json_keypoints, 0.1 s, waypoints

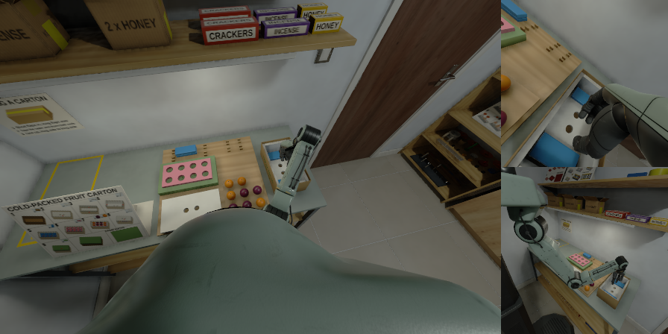R 546 -299 151, -24 -1 -97, 97 3 -24, 36, tips 19 28 148, 31 84 149, 8 84 150, -13 48 79. Base. Head -12 57. Camera 98 -15 871, 53 -11 -84, -20 -98 0
{"arm": {"points": [575.3, -297.5, 267.7, 518.9, -299.8, 158.1, 573.4, -298.3, 144.5], "thumb": [19.5, 28.3, 148.2], "index": [30.6, 83.6, 149.4], "middle": [8.2, 83.6, 149.9], "ring": [-13.4, 48.1, 79.3]}, "base": [0.0, 0.0, 0.000], "head": [-0.203, 1.000]}

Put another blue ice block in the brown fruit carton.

{"arm": {"points": [613.3, -221.3, 295.0, 563.8, -223.0, 182.1, 619.3, -221.4, 171.9], "thumb": [19.6, 28.2, 148.2], "index": [30.6, 83.4, 150.2], "middle": [8.1, 84.2, 150.2], "ring": [-13.4, 48.2, 80.0]}, "base": [0.2, 0.0, 0.000], "head": [-0.205, 0.999]}
